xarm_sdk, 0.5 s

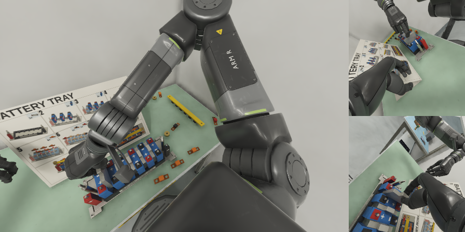R 321 32 141, 21 -2 -98, 15 99 2, 7, tips 15 32 125, 17 54 125, 6 55 125, -10 43 56, -22 42 51. L 459 238 154, 0 0 -100, 26 97 0, 23, tips 15 -28 124, 24 -66 125, 6 -65 125, -10 -40 66, -21 -39 59. Base. Head -42 45. Camera 85 -53 531, 48 -47 -74, -67 -74 5
right.set_servo_cartesian([321.4, 32.3, 141.4, 179.1, 12.2, 171.1])
right.set_gripper_position(62)
right.move_thumb(15.3, 32.4, 125.1)
right.move_index(16.9, 53.8, 125.2)
right.move_middle(6.4, 54.9, 125.0)
right.move_ring(-9.9, 42.8, 55.8)
right.move_little(-21.6, 41.5, 51.3)
left.set_servo_cartesian([459.1, 238.1, 154.5, -179.9, -0.3, 164.9])
left.set_gripper_position(200)
left.move_thumb(14.9, -28.1, 124.3)
left.move_index(23.6, -65.9, 125.3)
left.move_middle(6.1, -65.4, 124.9)
left.move_ring(-9.7, -40.1, 66.1)
left.move_little(-21.3, -39.0, 59.4)
base.move(0.0, 0.0, 0.0)
head.move(-41.9, 45.1)

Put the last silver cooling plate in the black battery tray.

right.set_servo_cartesian([325.3, 30.9, 123.7, 179.1, 10.1, 171.0])
right.set_gripper_position(0)
right.move_thumb(18.8, 56.3, 116.5)
right.move_index(19.8, 38.6, 119.0)
right.move_middle(5.4, 46.9, 121.0)
right.move_ring(-10.0, 43.1, 55.6)
right.move_little(-21.2, 41.5, 51.4)
left.set_servo_cartesian([458.7, 238.4, 154.6, -180.0, -0.2, 164.9])
left.set_gripper_position(198)
left.move_thumb(15.0, -28.0, 124.3)
left.move_index(23.6, -66.3, 125.3)
left.move_middle(6.1, -65.0, 124.9)
left.move_ring(-9.7, -40.2, 65.8)
left.move_little(-20.9, -39.1, 59.2)
base.move(0.1, 0.0, 0.0)
head.move(-41.8, 45.1)
